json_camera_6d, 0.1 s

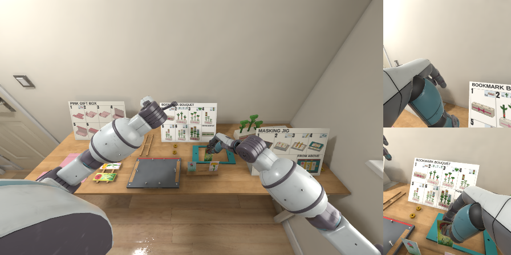R 103 126 705, -48 61 63, 0 -72 69, 0, tips 22 50 153, 31 65 154, 6 66 154. L -207 -91 730, -1 25 97, 64 74 -19, 52, tips 21 -9 153, 21 -107 155, 9 -54 93. Base. Head 19 42. Camera 752, 0 -75 -66
{"right": {"position": [0.103, 0.126, 0.705], "rotation": [-0.876, -0.332, -0.349, -0.004, -0.720, 0.694], "gripper": 0.000, "thumb": [0.022, 0.050, 0.153], "index": [0.031, 0.065, 0.154], "middle": [0.006, 0.066, 0.154]}, "left": {"position": [-0.207, -0.091, 0.730], "rotation": [0.765, -0.621, 0.170, 0.644, 0.742, -0.188], "gripper": 0.052, "thumb": [0.021, -0.009, 0.153], "index": [0.021, -0.107, 0.155], "middle": [0.009, -0.054, 0.093]}, "base": [0.000, 0.000, 0.000], "head": [0.333, 0.727]}

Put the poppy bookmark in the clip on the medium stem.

{"right": {"position": [0.143, 0.085, 0.720], "rotation": [-0.875, -0.320, -0.363, -0.030, -0.714, 0.700], "gripper": 0.000, "thumb": [0.026, 0.084, 0.136], "index": [0.028, 0.041, 0.143], "middle": [0.007, 0.055, 0.148]}, "left": {"position": [-0.207, -0.090, 0.731], "rotation": [0.765, -0.621, 0.171, 0.644, 0.741, -0.189], "gripper": 0.052, "thumb": [0.021, -0.008, 0.153], "index": [0.021, -0.107, 0.155], "middle": [0.009, -0.054, 0.092]}, "base": [0.000, 0.000, 0.000], "head": [0.333, 0.727]}
